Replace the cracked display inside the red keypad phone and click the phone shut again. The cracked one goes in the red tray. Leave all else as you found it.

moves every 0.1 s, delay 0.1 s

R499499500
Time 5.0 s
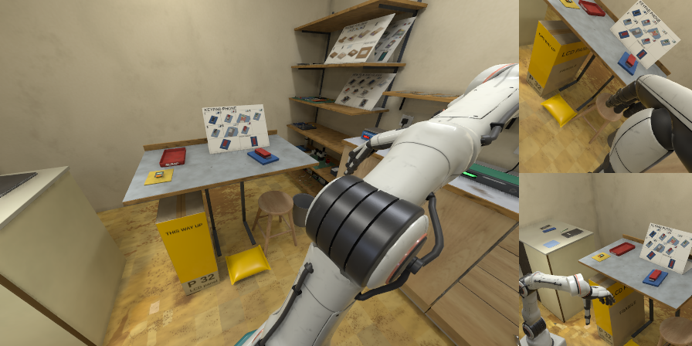C531 R589576362500600501437499578136t521485675i530648677m506649678r482650673l460647646e530544288 E461530

E510504
E534515
E568530
E598544
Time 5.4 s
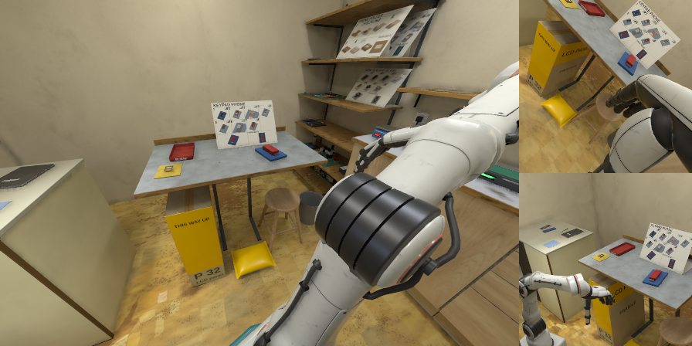C533 R599576355500600501444499583136t521485675i530648677m506649678r482650673l460647646e534544286 E466532

R499500500 E616551
E617552
E600544
E567530
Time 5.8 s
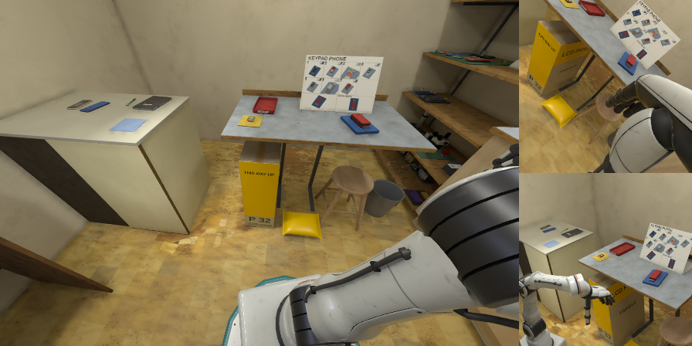C545 R645572297500600501488499599136t521485675i530648677m506649678r482650673l460647646e556540265 E493545

hold
hold
hold
hold
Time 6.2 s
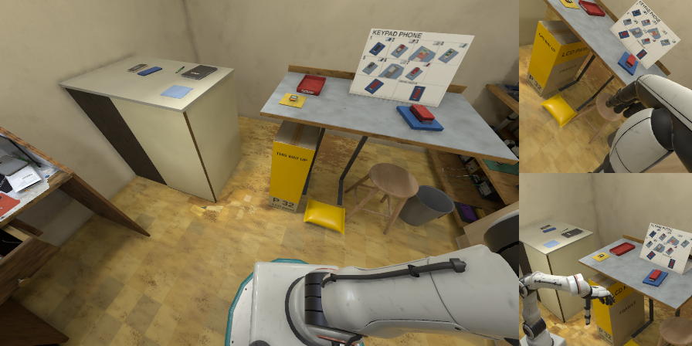C549 R655570271500600501505499600136t521485675i530648677m506649678r482650673l460647646e562538255 E503549

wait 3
R499498500
R499493500e500494500
R499488501e499487500
R499483501e499482500
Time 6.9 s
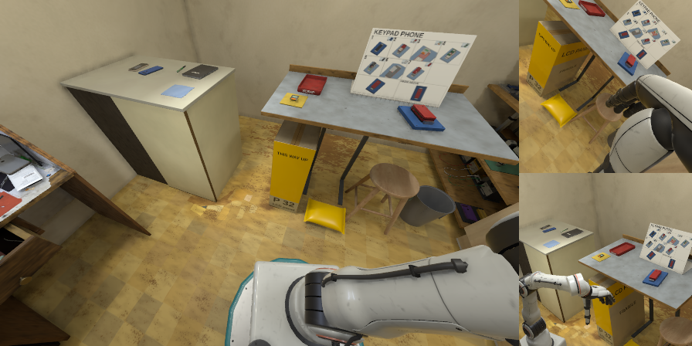C549 R655570271500600501505499600136t521485675i530648677m506649678r482650673l460647646e562538255 E503549

R499479501e500480500
R499474500e501479500
R499473500e502479500
R499476501e501480500
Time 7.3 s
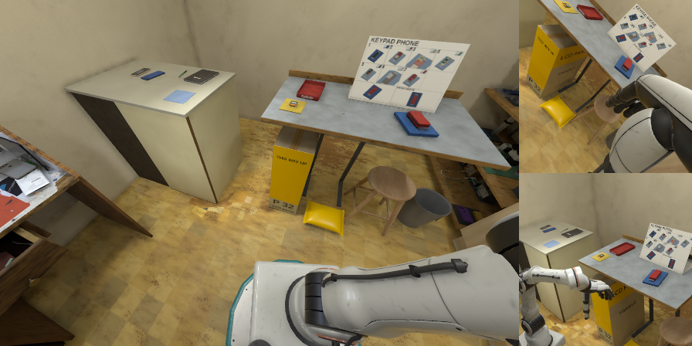C549 R655569271500600501505499600136t521485675i530648677m506649678r482650673l460647646e562538255 E503549

R499480501e500480500
R499481500e500480500
R499479500e500480500
R499479501e500480500
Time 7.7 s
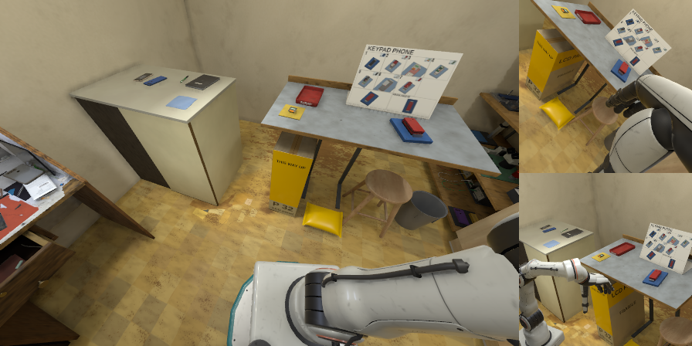C549 R655568271500600501505499600136t521485675i530648677m506649678r482650673l460647646e562538255 E503549

R500479501e500480500
R500481501e500480500
R499479500e500479500
R499478500e499479500
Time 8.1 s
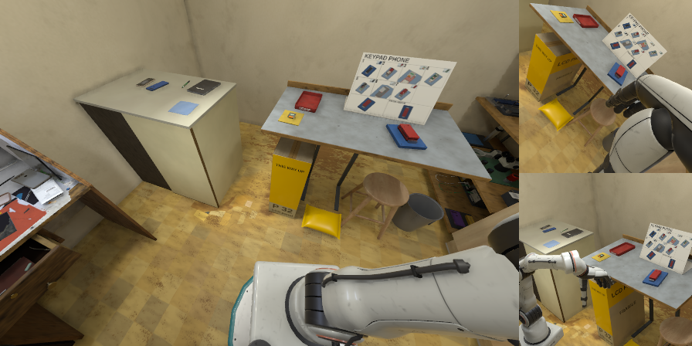C549 R655568271500600501505499600136t521485675i530648677m506649678r482650673l460647646e562538255 E503549

R499479500e499479500
R499480501e499479500
R499479501e500479500
R499478501e500479500
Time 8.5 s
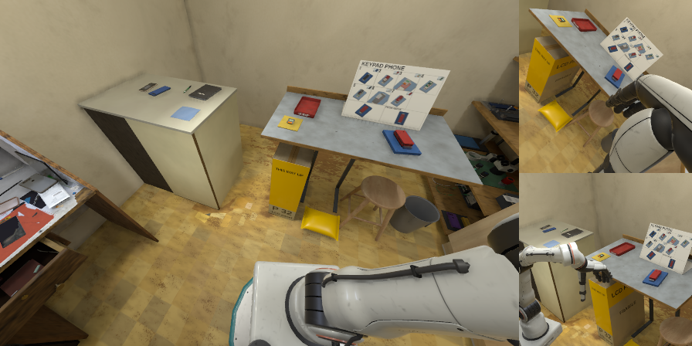C549 R655568271500600501505499600136t521485675i530648677m506649678r482650673l460647646e562538255 E503549

R499479501e500479500
R499479501e499479500
R499480500e499479500
R499483500e498478500
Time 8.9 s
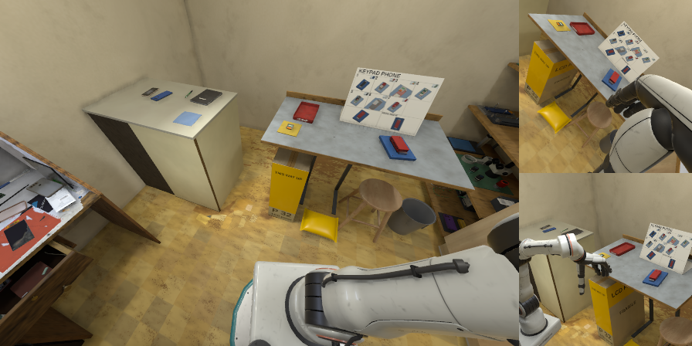C549 R655568271500600501505499600136t521485675i530648677m506649678r482650673l460647646e562538255 E503549

R499489501e498483500
R499494501e499492500
hold
hold
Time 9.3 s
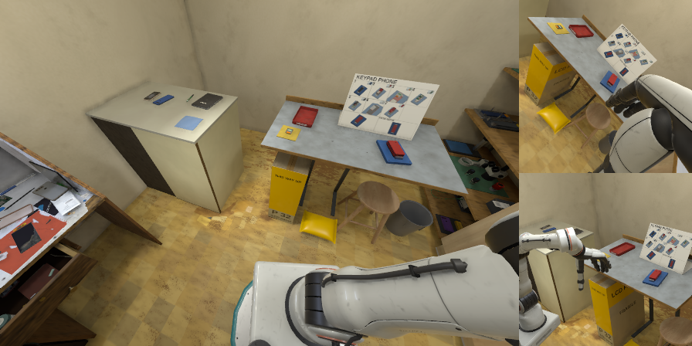C549 R655570271500600501505499600136t521485675i530648677m506649678r482650673l460647646e562538255 E503549

hold
hold
B502498499
B507493495
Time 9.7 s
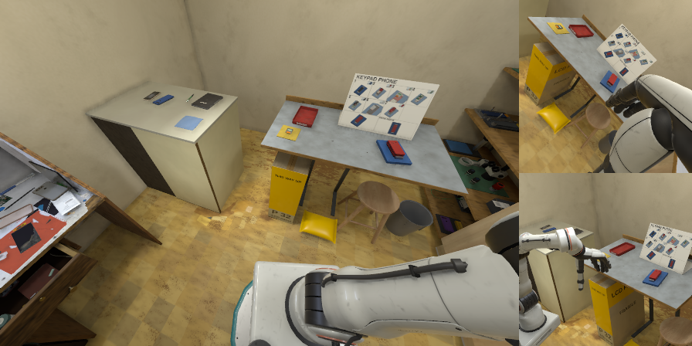C549 R655570271500600501505499600136t521485675i530648677m506649678r482650673l460647646e562538255 E503549

B514486489
B521478484
B527472480
B533466476
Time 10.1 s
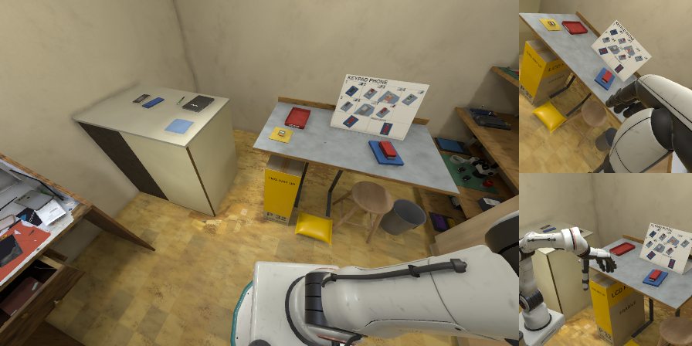C549 R655570271501600501505499600136t521485675i530648677m506649678r482650673l460647646e560538254 E503549

B537461472
B541456468
B544454466
B546452466
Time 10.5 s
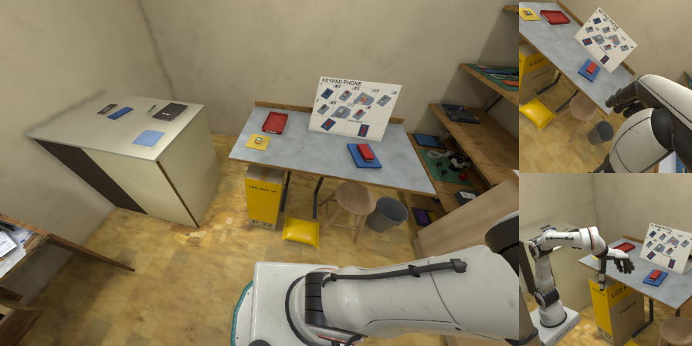C549 R655570271500600501505499600136t521485675i530648677m506649678r482650673l460647646e559538253 E503549

B547451465
B546451465
B545451465
B543454466
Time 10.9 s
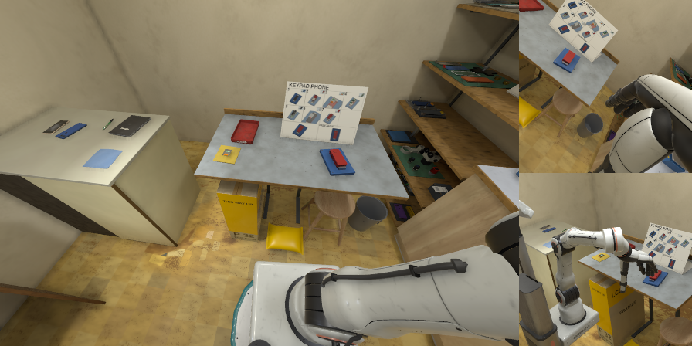C549 R655570271500600501505499600136t521485675i530648677m506649678r482650673l460647646e559538253 E503549

B540458469
B536462473
B530469478
B525474481
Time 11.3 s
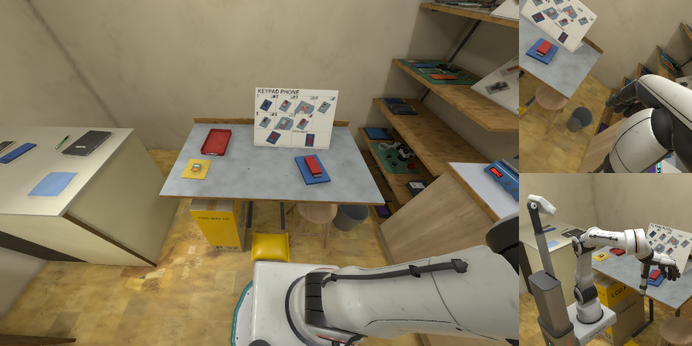C549 R655570271500600500505500600136t521485675i530648677m506649678r482650673l460647646e559538253 E503549

B520480485
B513488491
B505495496
hold
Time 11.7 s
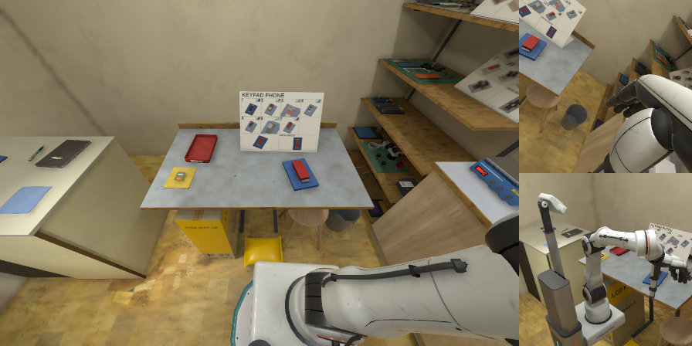C549 R654570271500600500505500600136t521485675i530648677m506649678r482650673l460647646e561538255 E503549

hold
hold
hold
Rm500499500
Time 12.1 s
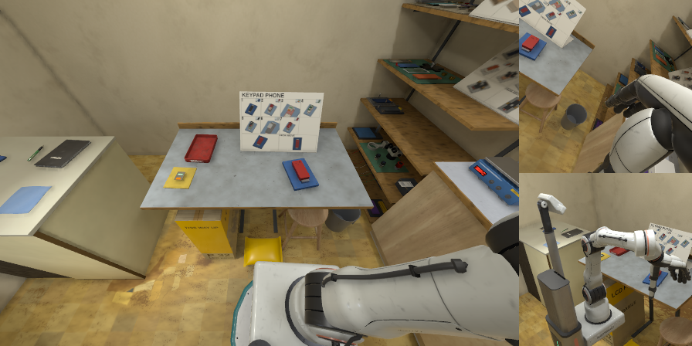C549 R655570271500600501505499600136t521485675i530648677m506649678r482650673l460647646e562538255 E503549

Ri498500500m500483501r500491501l500499501
Ri495500500m500438481r500454496l502475509
Ri493500499m502419447r502414462l507431500
Ri494500499m503437436r503423433l510412463
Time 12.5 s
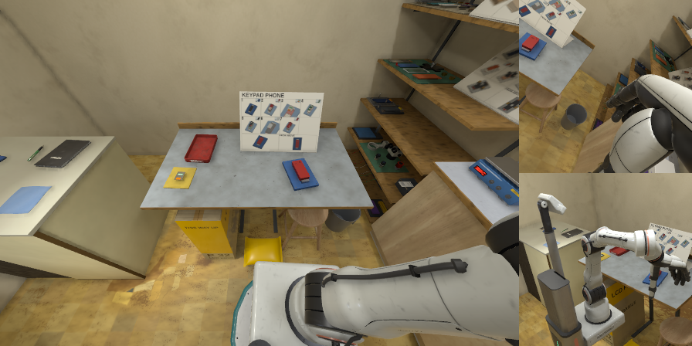C549 R655570271500600501505499600121t521484675i526648677m505605670r482619672l461632652e562538255 E503549

Rm503474453r503459429l507439435
Rr501491459l503479442
Rm501498491r501499486l500500472
Rm500500494r500500497l501500496
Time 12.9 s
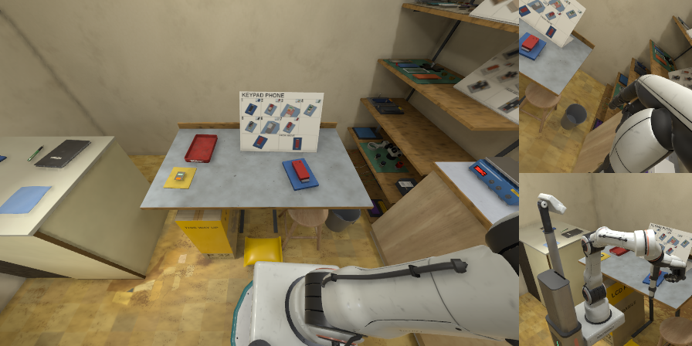C549 R655570271500600501505499600099t521484675i522648676m509561611r485557597l469555590e562538255 E503549

Rr500500498l501500497
hold
hold
hold
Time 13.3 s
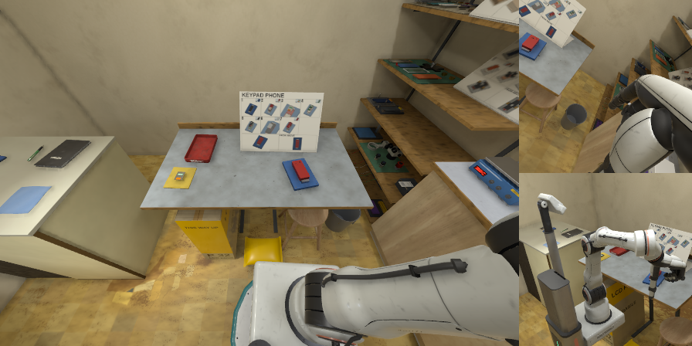C549 R655570271500600501505499600099t521484675i522648676m509562606r486557594l470555586e562538255 E503549

R492501508500498500500t500503501i500490502
R484504517500496500500t500508501i500484502
R477506525499494500500t500511501i500482501
R471508531499491501500t500511500i500486500
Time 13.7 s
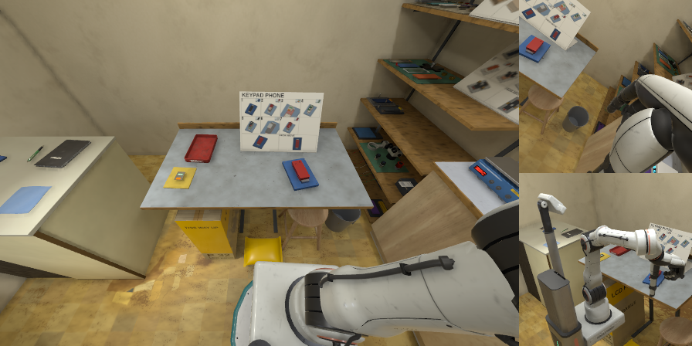C549 R651571276500600500501500600087t522490677i522635678m509562606r486557594l470556585e559537256 E503549

R466509535499489501500t500512500i500487500
R464509536499487502500t500513500i500486500
R463510538499485502500t500513500i500487497
R465511538499485502500t500512500i500487489
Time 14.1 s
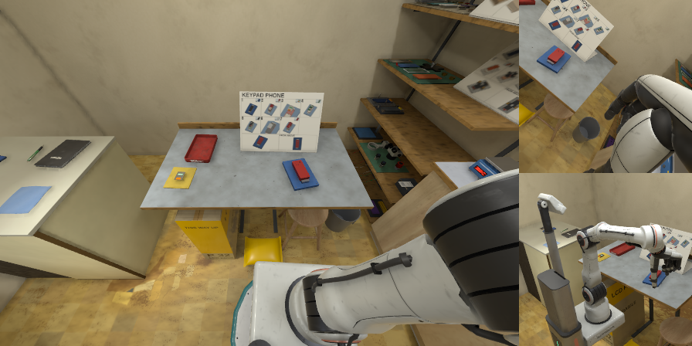C549 R636576290499600498483502599063t522505677i522617678m509562606r486557594l470556585e548536259 E503549

R466512539499484502500t500512500i501488481
R467513539499483503500t500510498i500493487
R468513538499482503500t500510492i501497491
R469512538499482503500t501511484i501498496
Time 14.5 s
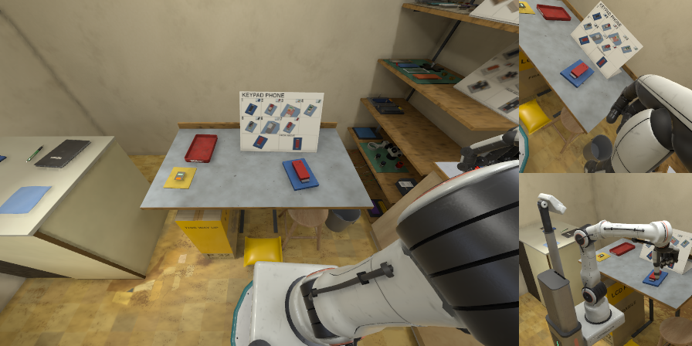C549 R621582307498600494459505591041t522520675i522603660m509562606r486557594l470556585e543535259 E503549

R468511537499482503500t501510481
R467512536499482503500t501509493i501497497m500500499r500501499l500500499
R467512536499482503500t499507504i501491496m500500496r500501497l500500497
R469512535500482503500t499499502i499501500m500500499r500501500l500500499
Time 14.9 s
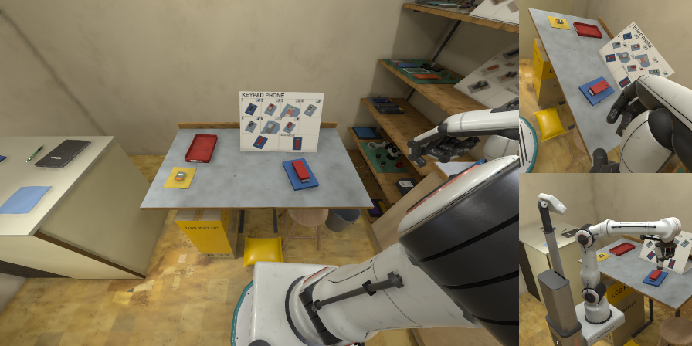C549 R608587323498599489435507576027t523533660i524600656m509562605r486557594l470556585e544535260 E503549

R470514535500482503500t500499497i500501501r500500501
R470515534499483503500t501497491i499506502m500500502l501500501
R471514533499483503500
R471514532500482503500
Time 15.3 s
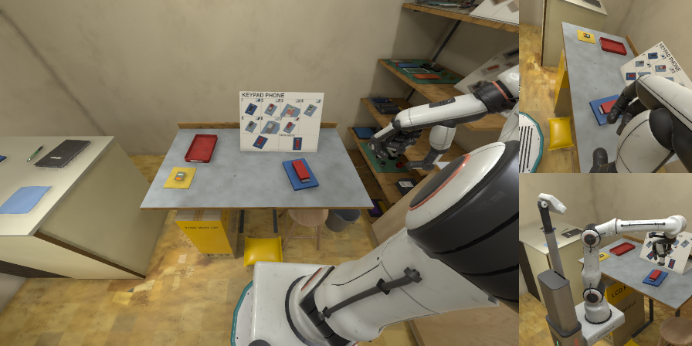C549 R594593338498599485417507555027t523532657i524600656m509562605r486557594l470556584e548536265 E503549

R471516532500482503500
R471517533499482502500
R470518534499482502500
R468519535499482503500
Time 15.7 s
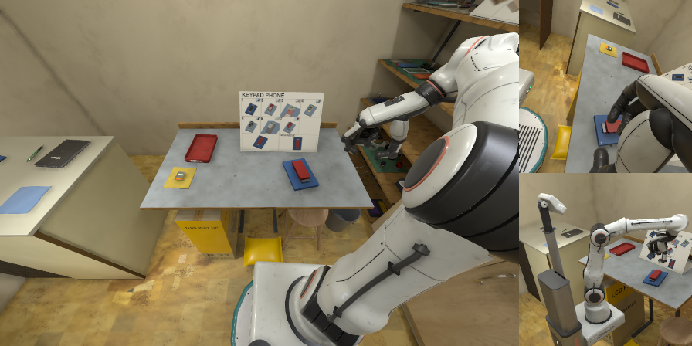C549 R582600352500598482405506530029t523532655i523601656m509562605r486557594l470556584e552537274 E503549

R468520536499483503500
R468521536499484502500
R468524535499484502500
R469526534500485503500
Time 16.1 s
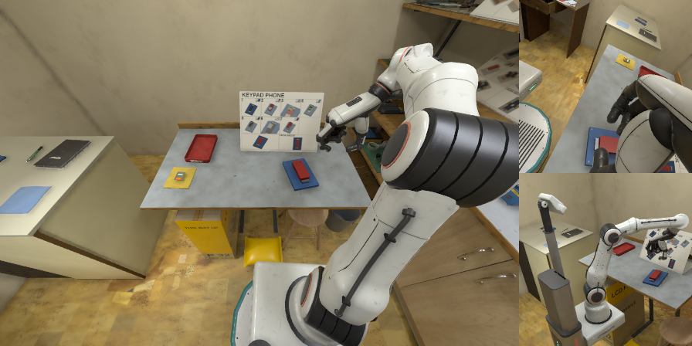C549 R568610367503598479400503504029t523532655i523601656m509562605r486557594l470556584e556542289 E503549

R472529532500487503500
R473532529500488502500
R475535527500489501500
R477538525501491501500
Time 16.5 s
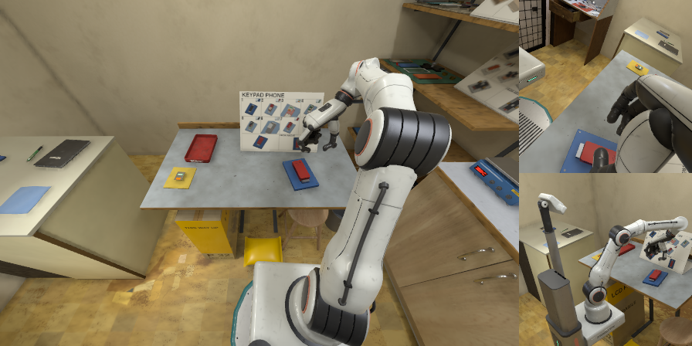C549 R555623381504597477401501483029t523532655i523601656m509562605r486557594l470556584e555550305 E503549

R483539519501495501500
R490536512
R495528506502500501500
R499519502
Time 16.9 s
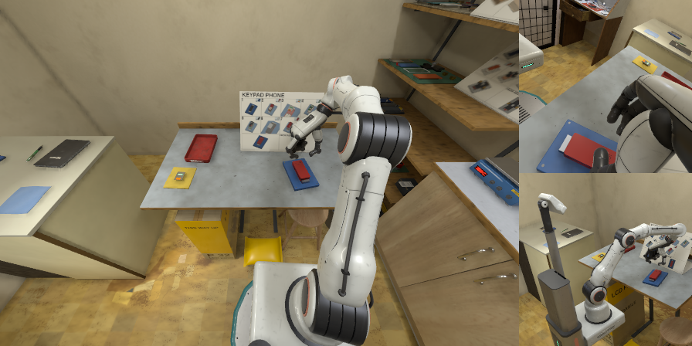C549 R548639388506597476403500477029t523532655i523601656m509562605r486557594l470556584e554558316 E503549

R501510501
R501505501
hold
hold
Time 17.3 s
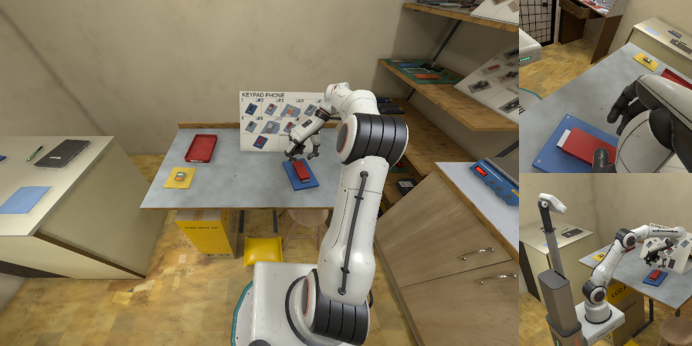C549 R548644389505597478403500477029t523532655i523601656m509562605r486557594l470556584e554559318 E503549

hold
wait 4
R500499498
hold
hold
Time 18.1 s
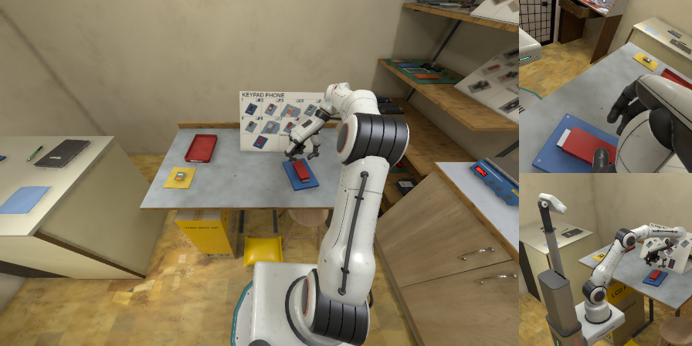C549 R548644389505597478403500477029t523532655i523601656m509562605r486557594l470556584e554559317 E503549

hold
R502506497
R504514495
R505519495
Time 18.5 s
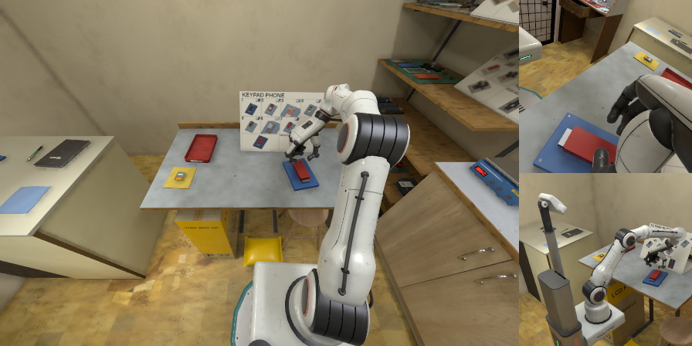C549 R549646389505597478403500477029t523532655i523601656m509562605r486557594l470556584e554559317 E503549

R505520496
R503517497500501500500
R501512498
R500506499501500500500
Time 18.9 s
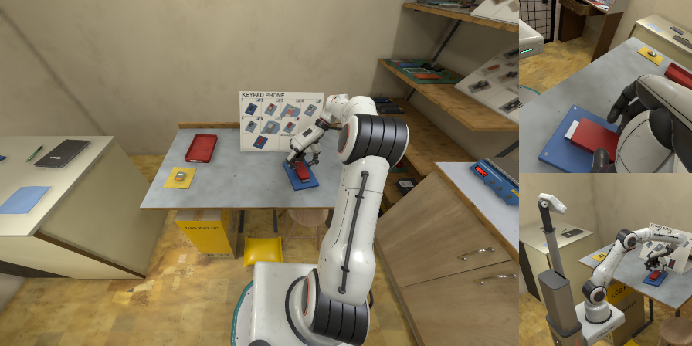C549 R550654387505597478403499478029t523532655i523601656m509562605r486557594l470556584e555560318 E503549

R500502499
hold
hold
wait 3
R500502499
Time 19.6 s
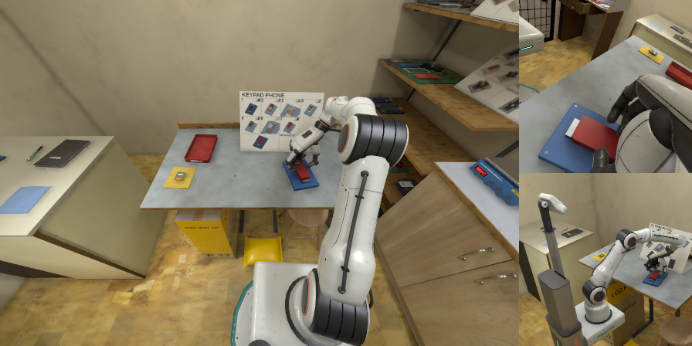C549 R550655387505598478403500477029t523532655i523601656m509562605r486557594l470556584e555560319 E503549

R500505499
R499506499
R499503499
R500501499
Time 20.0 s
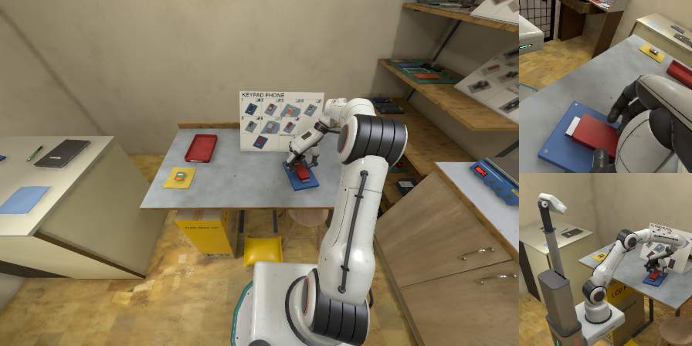C549 R550657387505597478403500477029t523532655i523601656m509562605r486557594l470556584e555561319 E503549

hold
Rt501508500i500495500
hold
Ri501495500
Rt500499500i500499500
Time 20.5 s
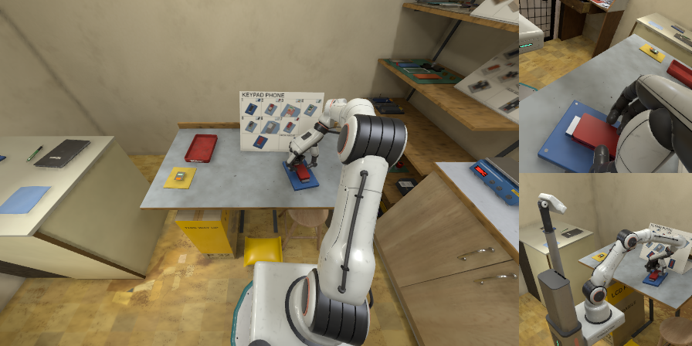C549 R550658387505598478403500477023t524536655i524598657m509562605r486557594l470556584e555561319 E503549

Rt500503499i500496499m500500499r500500499l500500499
Rt501506497i501493497m500500496r500500496l500500497
Rt501509497i502491497m500500495l501500496
Rm500500495r500500496l501501496
Rt501510497m500500495r500500496l501501496
Rm500500496r500500496
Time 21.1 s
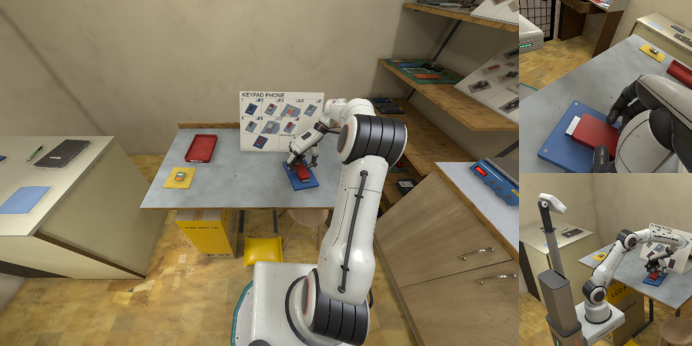C549 R550658387505598478403500477023t524535655i524598656m509562600r486557590l470556580e555561319 E503549

Rm500500496r500501496l501501497
Rm500500496r500501496l500501497
hold
Rm500500496r500501496l500501497
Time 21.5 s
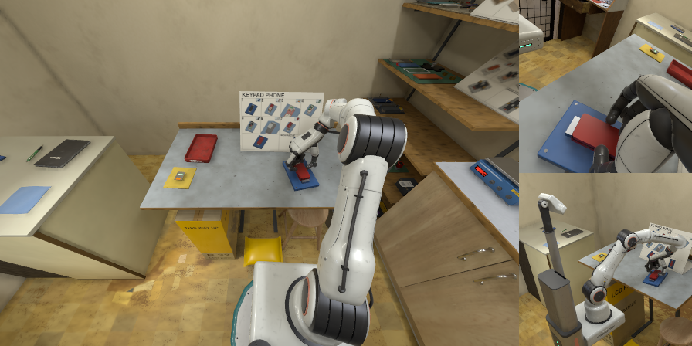C549 R550658387505598478403500477023t524535655i524598657m509562595r486558585l470557576e555561319 E503549

R500497499
R500495499m500501497r499501497l500501498
R501494499
R501494500m500502498r499502498l500501499
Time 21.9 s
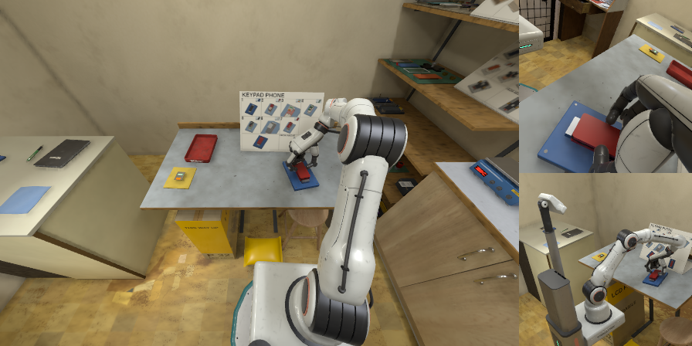C549 R550657387505597478403500477023t524536655i524598657m509562591r486559581l469559573e555561319 E503549

R500492500
R496491498
R490490496
R479490494
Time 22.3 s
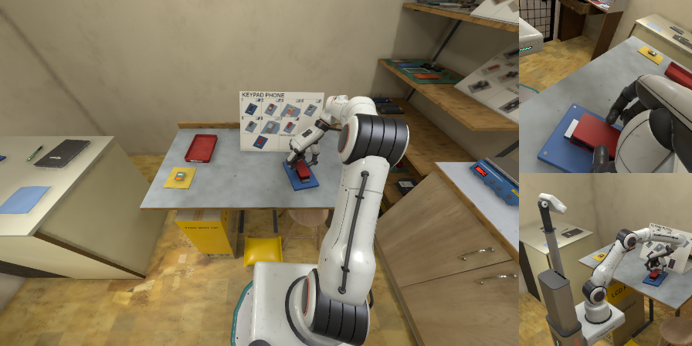C549 R549654387505598478403500477024t524536655i524598657m509564589r485560580l469560572e555560318 E503549

R467492492
R458495490
R452496488
R449497487
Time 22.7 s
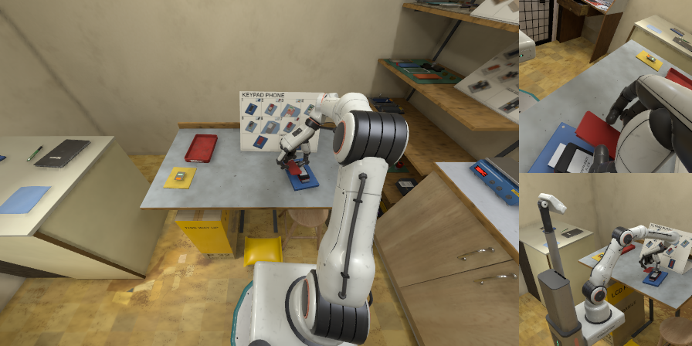C549 R536651385505597478403500477024t524536655i524598657m509564589r485560579l469560572e549556314 E503549

R450499487
R450500487
R449500486
R451501487
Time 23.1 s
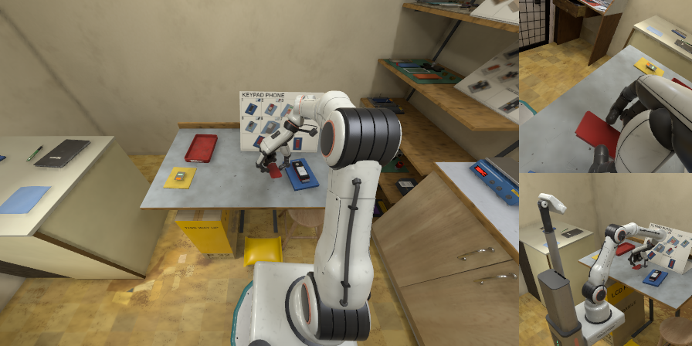C549 R514651379506597478403501477024t524536655i524598657m509564589r485560579l469560572e541552310 E503549

R452504488
R460513490
R472526493
R487530497
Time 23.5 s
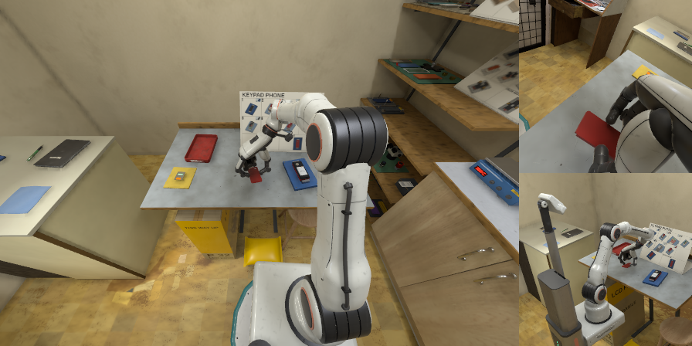C549 R493654374506597478403501477024t524536655i524598657m509564589r485560579l469560572e534550308 E503549

R496526499
R500517500
R502510499
R502504499
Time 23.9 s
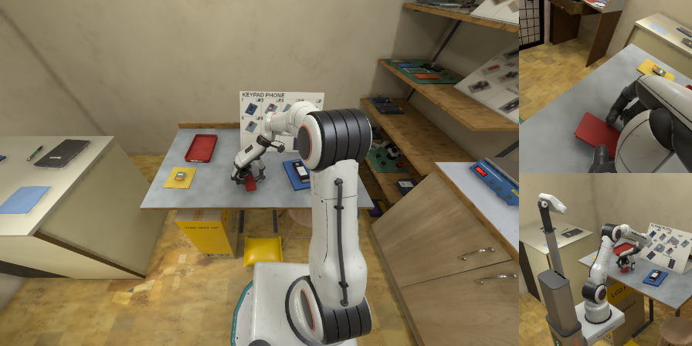C549 R489665374505597478403500477024t524536655i524598657m509564589r485560579l469560572e532553311 E503549

R502503499
hold
hold
Rt500505499i500495498
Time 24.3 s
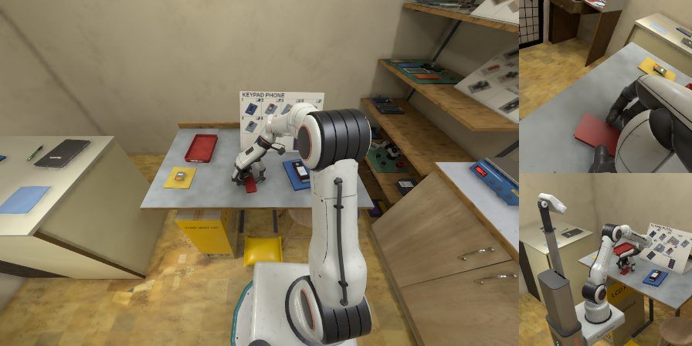C549 R490667374505597478403500477023t524536655i524598657m509564589r485560579l469560572e532554312 E503549

Rt500500501i500499500
R501499499t500499500i500501500
Rt500498500i500502500
Rt500497500i500503500
Rt499497500i499503500m500498506r500500504l501497503
Rm500499508r500498505l500498504
Rm500499508r500498510l501497508
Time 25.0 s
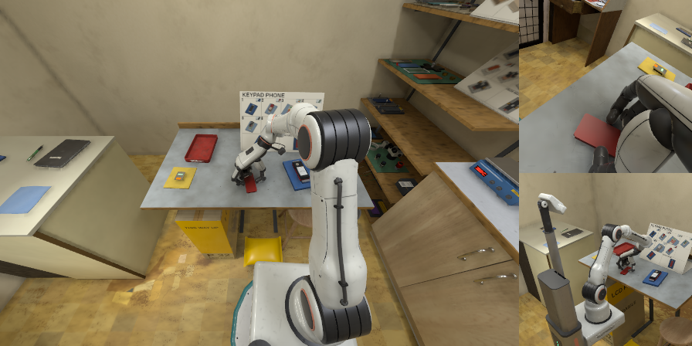C549 R490667374505597478403500477027t524533655i524600657m509563590r485560580l469559573e532554312 E503549

Rm500500509l500500505
R501494499m500500508l501499503
R500486499m500500506r500500503l501500502
R503476500m500500503r500500503l501500502
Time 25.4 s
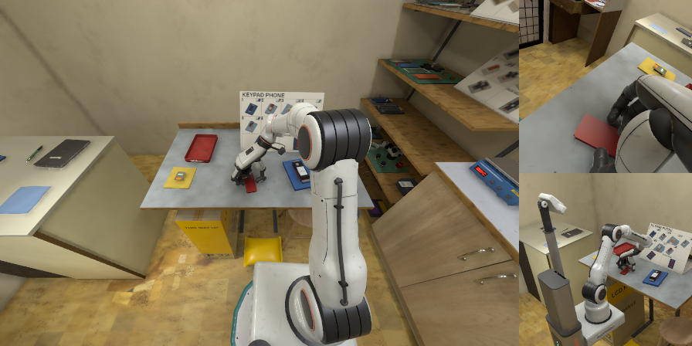C549 R490666374505597478403500477028t523532655i523601657m509562602r486558590l469557580e532553311 E503549

R509467502l500500502
R522468506501500500500r500499502l500500503
R539477511
R550488514501500500500
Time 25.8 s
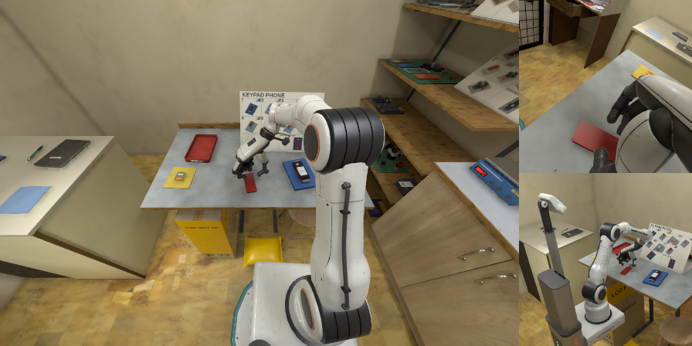C549 R494654375505598480403500477028t523532655i523601657m509562605r486558593l469556583e535550307 E503549

R553496514501500501500l501499501
R553500513501500500500
R554501514
R553501513501500499500
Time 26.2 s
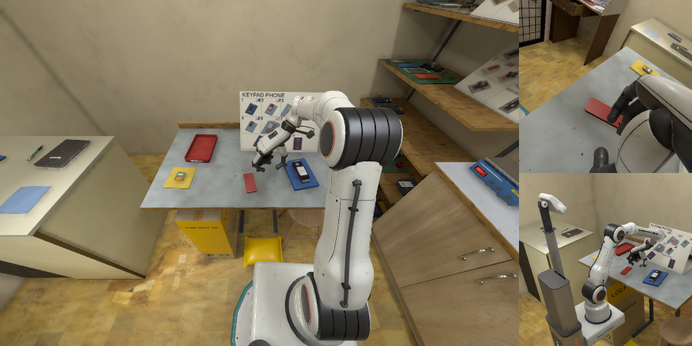C549 R516651382503598482403499478028t523532655i523601657m509562605r486557594l470555585e542551309 E503549

R554501513
R552501512501500499500
R545503511501500500500
R535506508
